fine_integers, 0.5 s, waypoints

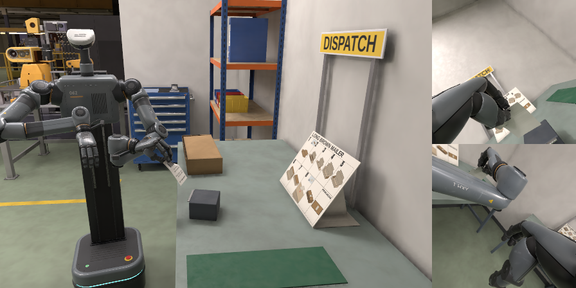R 440 12 1012, 10 1 -100, 98 18 10, 71, tips 17 3 124, 28 90 124, 6 90 125, -16 90 121. L 665 308 1076, 35 68 -64, -30 -57 -76, 0, tips 17 -39 123, 24 -51 125, 6 -52 125, -12 -46 120. Base. Camera 1811 146 1522, -90 29 -31, 30 95 1
44034,1178,101210,19686,23587,1137,7104,1685,293,12376,2756,9045,12441,560,9048,12503,-1646,9015,12115,66527,30767,107639,-22188,5396,-2455,0,1655,-3881,12319,2378,-5054,12458,560,-5236,12481,-1247,-4592,12045,0,0,0

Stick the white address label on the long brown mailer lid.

43821,1348,101333,19670,23568,1157,7053,1701,275,12337,2750,9009,12421,560,9069,12504,-1604,8997,12113,66265,30967,107773,-22184,5380,-2485,0,1760,-4802,12016,2288,-4359,12150,560,-4927,12304,-1286,-4608,11998,-8873,-726,1693
